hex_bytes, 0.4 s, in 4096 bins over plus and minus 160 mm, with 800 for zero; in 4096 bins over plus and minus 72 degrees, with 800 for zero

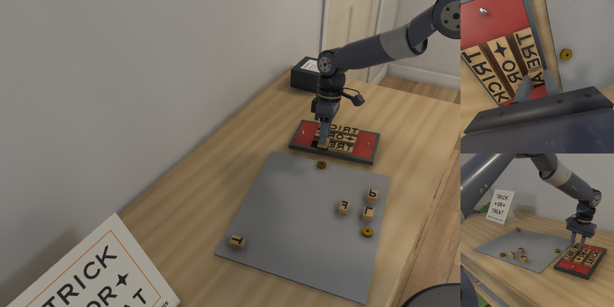R 223 708 916, -8 98 -19, -40 -20 -89, 29. Camera 1553, -5 63 77, 100 7 0

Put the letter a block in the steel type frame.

7FC7F8828888800801D24
